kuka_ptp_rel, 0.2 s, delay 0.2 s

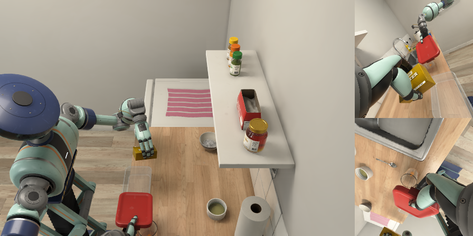R joints 62 87 -58 129 -63 59 -41, 413 -221 207, 23 96 -18, -4 -18 -98, 0, tips 16 37 124, 22 51 125, 4 52 124, -13 50 122. L joints 40 34 -13 131 83 -92 -6, 420 113 221, 9 -26 -96, -32 90 -28, 55, tips 15 -10 124, 20 -81 125, 4 -81 125, -12 -81 121. Torso joints 455. Camera 578 -843 1308, 0 74 -68, 100 0 0

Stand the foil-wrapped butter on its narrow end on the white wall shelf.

R: PTP_REL {A1 -0.03, A2 0.04, A3 -0.02, A4 -0.06, A5 0.08, A6 -0.01, A7 -0.13}
L: PTP_REL {A1 2.59, A2 0.42, A3 2.94, A4 -2.64, A5 1.01, A6 0.86, A7 5.86}
L: GRIP(40.3)
